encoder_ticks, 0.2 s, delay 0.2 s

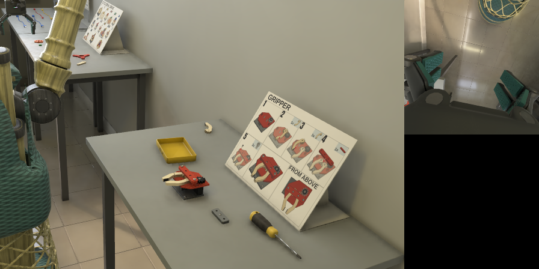R joints 170 23 24 108 -26 -73 30, 608 -194 283, 0 0 -100, 0 100 0, 112. Torso joints 405. Base. Camera -1567 -93 769, 82 -39 -41, -40 -91 7
3977,2310,2319,3276,1747,1215,2386,112,405,0,0,2048

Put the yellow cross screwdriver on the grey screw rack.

3978,2311,2319,3278,1747,1216,2387,112,405,1,0,2022
